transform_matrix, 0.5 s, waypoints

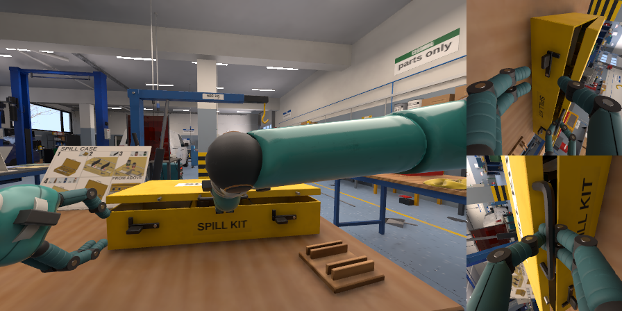R 592 -42 983, 88 0 -47, -47 1 -88, 0, tips 0 -5 144, 12 1 145, -12 2 145. L 509 195 961, 82 -22 -53, 54 1 84, 35, tips 0 26 145, 12 -26 147, -12 -25 146. Base. Head -8 3. Camera 199 -13 1110, 99 -14 -5, -14 -99 0
right matrix: -0.005 -0.467 0.884 0.592 -1.000 0.005 -0.003 -0.042 -0.003 -0.884 -0.467 0.983; gripper: 0.000; thumb: 0.000 -0.005 0.144; index: 0.012 0.001 0.145; middle: -0.012 0.002 0.145
left matrix: 0.179 0.541 0.821 0.509 0.976 0.009 -0.219 0.195 -0.126 0.841 -0.527 0.961; gripper: 0.035; thumb: 0.000 0.026 0.145; index: 0.012 -0.026 0.147; middle: -0.012 -0.025 0.146
base: 0.000 0.000 0.000
head: -0.140 0.053

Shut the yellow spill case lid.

right matrix: -0.006 -0.468 0.884 0.588 -1.000 0.005 -0.004 -0.042 -0.003 -0.884 -0.468 0.963; thumb: 0.000 0.006 0.139; index: 0.012 -0.007 0.142; middle: -0.012 -0.005 0.142
left matrix: 0.244 0.415 0.876 0.523 0.969 -0.069 -0.237 0.191 -0.038 0.907 -0.419 0.943; index: 0.012 -0.025 0.147
